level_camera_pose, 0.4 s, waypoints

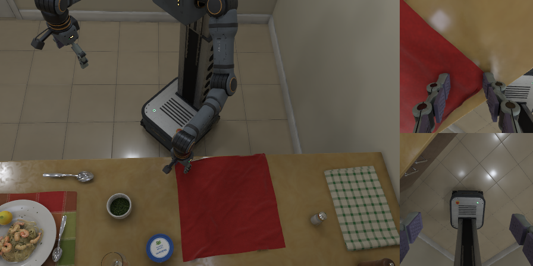R -341 890 718, 0 100 0, -75 0 66, 106. L 30 1275 498, 0 100 0, -79 0 61, 44. Camera 1295, 7 89 45, 100 -8 0
R415722430500600500425500566106 L507819375500600500421500561044

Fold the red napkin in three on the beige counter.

L509819374500600500421500561034
